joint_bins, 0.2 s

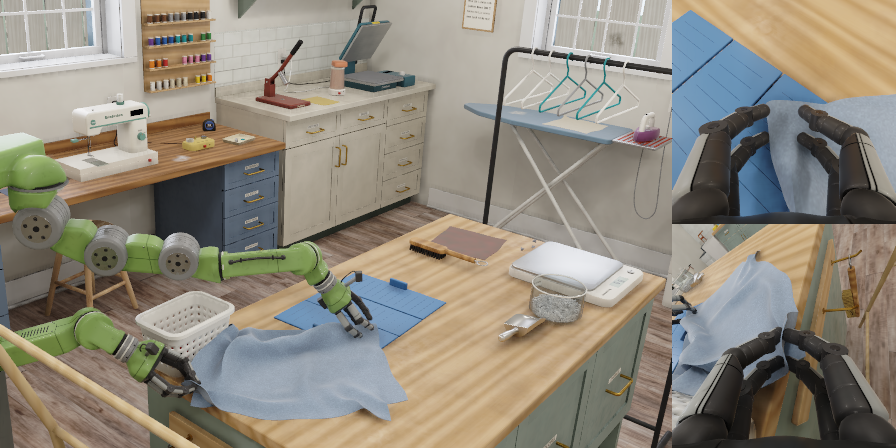R joints -49 -13 79 40 4 -57 153, 534 264 939, 66 53 -53, 28 -83 -48, 0, tips 20 -5 148, 18 6 146, -18 4 146, -18 -7 147. L joints 45 63 10 23 18 -65 103, 638 764 939, 46 46 -76, 66 -75 -6, 31, tips 18 23 147, 18 -24 146, -18 -24 147, -18 24 147. Torso joints 642. Camera 1706 -711 1924, -58 73 -36, 77 64 5

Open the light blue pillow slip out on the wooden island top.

128 128 128 128 128 128 128 1 128 128 128 128 128 128 128 128 128 128 128 128 128 128 128 128 128 128 128 44 128 126 128 128 130 128 128 130 128 128 126 128 128
